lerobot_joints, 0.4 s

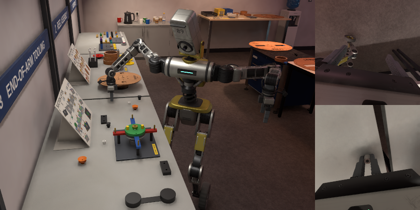R joints 73 140 -115 106 -85 52 25, 6 -584 16, 0 1 -100, -90 -44 0, 16. L joints 87 121 -77 128 -82 98 -74, 199 470 187, 0 0 -100, 99 15 0, 110. Torso joints 389. Base. Camera 1658 371 877, -85 -30 -43, -35 94 2
{"right_j1.pos": 72.8, "right_j2.pos": 140.3, "right_j3.pos": -114.7, "right_j4.pos": 106.0, "right_j5.pos": -85.2, "right_j6.pos": 52.5, "right_j7.pos": 24.8, "right_grip.pos": 15, "left_j1.pos": 87.3, "left_j2.pos": 121.1, "left_j3.pos": -76.7, "left_j4.pos": 127.9, "left_j5.pos": -82.2, "left_j6.pos": 97.7, "left_j7.pos": -74.1, "left_grip.pos": 100, "t1.pos": 389.1, "forward.pos": 0.0, "left.pos": 0.0, "turn_left.pos": 0.0}

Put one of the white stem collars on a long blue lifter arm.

{"right_j1.pos": 68.1, "right_j2.pos": 141.5, "right_j3.pos": -109.9, "right_j4.pos": 110.8, "right_j5.pos": -83.7, "right_j6.pos": 53.0, "right_j7.pos": 27.8, "right_grip.pos": 0, "left_j1.pos": 87.4, "left_j2.pos": 121.1, "left_j3.pos": -76.6, "left_j4.pos": 127.9, "left_j5.pos": -82.0, "left_j6.pos": 97.8, "left_j7.pos": -74.1, "left_grip.pos": 100, "t1.pos": 388.2, "forward.pos": 0.1, "left.pos": 0.0, "turn_left.pos": 0.0}
